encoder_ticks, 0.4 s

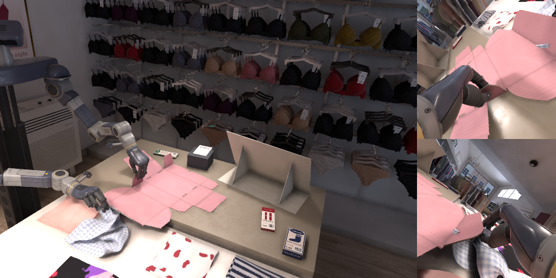R joints 28 37 -74 70 -52 -39 92, 686 -107 43, 72 -2 -70, 70 -1 72, 9, tips 15 32 124, 24 55 126, 6 58 125, -10 41 66, -21 39 60. L joints 15 45 -34 71 17 -72 12, 648 150 52, 0 0 -100, -99 11 0, 0, tips 13 -40 123, 20 -52 125, 5 -52 125, -10 -43 56, -22 -42 51. Torso joints 610. Base. Camera 1460 -783 820, -40 82 -41, 88 46 7
2367,2466,1204,2847,1457,1609,3096,9,15,32,124,24,55,126,6,58,125,-10,41,66,-21,39,60,2223,2563,1661,2850,2243,1228,2186,0,13,-40,123,20,-52,125,5,-52,125,-10,-43,56,-22,-42,51,610,0,0,2048

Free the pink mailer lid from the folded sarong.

2367,2467,1204,2847,1457,1609,3095,0,15,40,125,23,46,124,6,50,125,-10,41,65,-22,39,59,2223,2563,1661,2851,2243,1227,2186,0,16,-63,112,20,-36,118,5,-40,118,-10,-43,55,-21,-42,51,610,0,0,2048
